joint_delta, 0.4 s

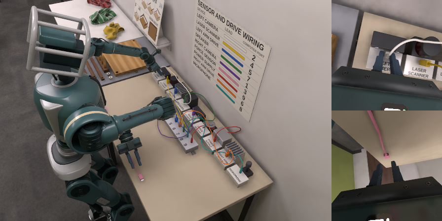R joints 86 -4 -137 117 92 -93 32, 214 -177 52, 0 -77 -63, 100 1 -1, 25. L joints 73 49 -96 57 84 -38 12, 642 430 53, 51 0 -86, -1 -100 0, 18. Torso joints 438. Base. Camera -12 -936 1167, 33 64 -70, 89 -46 0

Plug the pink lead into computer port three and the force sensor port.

L547583487638449462574500 B500500500
